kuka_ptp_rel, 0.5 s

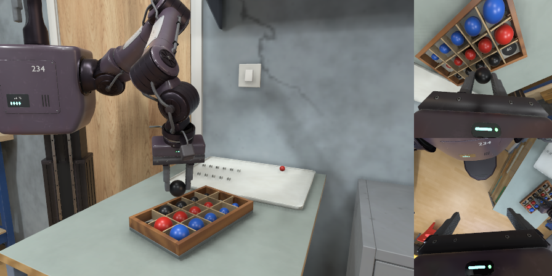R joints 158 11 -119 84 80 115 -42, 307 17 470, 0 0 -100, 0 100 0, 110. L joints -40 138 10 91 -67 45 -60, 418 440 91, -31 -3 -95, 9 -100 0, 37. Torso joints 737. Base. Camera 1054 442 336, -97 10 -21, 10 99 1

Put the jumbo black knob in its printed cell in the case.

R: PTP_REL {A1 0.05, A2 -0.08, A3 0.23, A4 -0.15, A5 -0.50, A6 0.02, A7 -0.28}
L: PTP_REL {A1 -8.64, A2 4.68, A3 10.25, A4 -4.55, A5 -0.44, A6 1.57, A7 6.60}
L: GRIP(27.5)
SET_torso({t1 -1.0})
